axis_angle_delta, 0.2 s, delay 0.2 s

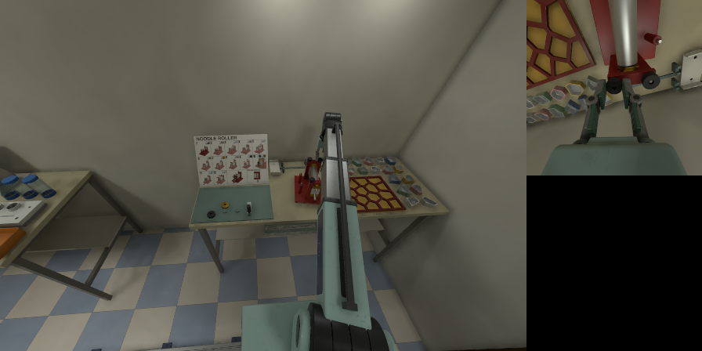R 793 -207 177, 1 -1 -100, 29 96 0, 26. Base. Camera 38 164 791, 72 -5 -69, -6 -100 0

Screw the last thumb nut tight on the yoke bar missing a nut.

position: -0.1 0.1 0.0; rotation: 0.01 0.00 -1.00 58.3; gripper: 1.3
base: 0.0 0.0 0.0
